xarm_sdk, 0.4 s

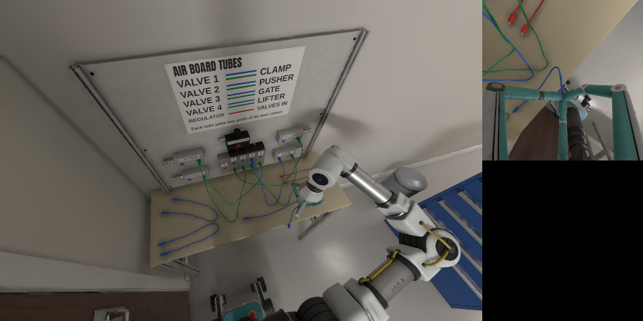R 424 -352 128, 0 0 -100, -99 -17 0, 0, tips 0 -7 167, 4 3 168, -4 3 167. Base. Head -16 53. Camera 220 -31 863, 57 -16 -80, -28 -96 0
arm.set_servo_cartesian([424.4, -351.9, 127.7, -180.0, 0.0, -80.5])
arm.set_gripper_position(0)
arm.move_thumb(0.0, -7.0, 167.2)
arm.move_index(4.4, 2.6, 167.8)
arm.move_middle(-3.9, 3.0, 167.2)
base.move(0.0, 0.0, 0.0)
head.move(-16.5, 53.3)

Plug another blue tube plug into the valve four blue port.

arm.set_servo_cartesian([427.5, -323.9, 145.8, -180.2, 0.1, -99.4])
arm.move_thumb(0.0, -1.6, 164.4)
arm.move_index(-2.5, -1.7, 164.1)
arm.move_middle(0.6, -0.4, 164.0)
base.move(0.0, -0.1, 0.0)
head.move(-16.5, 53.4)
